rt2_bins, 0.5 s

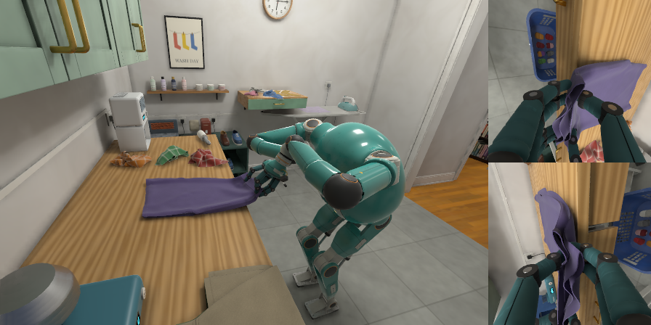R 503 -39 918, 90 2 -44, -44 0 -90, 0, tips 0 -10 146, 12 6 148, -12 6 148. L 490 77 936, 54 -2 -84, 84 0 54, 0, tips 0 10 146, 12 -5 148, -12 -4 147. Base. Camera 753 778 1433, -24 -86 -44, -97 25 3

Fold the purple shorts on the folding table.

0 110 127 148 130 167 131 255 128 128 128 128 128 128 128 128 128 106 128 154 126 117 126 255 128 128 128 128 128 128 128 128 128 128 128 128
